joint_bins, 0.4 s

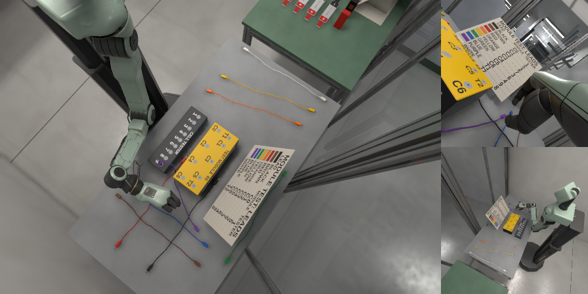R joints 57 11 111 58 -88 -66, 519 -304 133, 49 -4 -87, 81 37 45, 15, tips 20 32 148, 20 80 150, 8 52 89, -13 48 80. Torso joints 656. Base. Camera 682 -191 1289, -14 17 -98, 76 65 0

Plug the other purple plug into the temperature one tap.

118 141 98 135 132 63 34 128 128 128 128 128 128 128 128 128 128 128 128 128 128 128 128
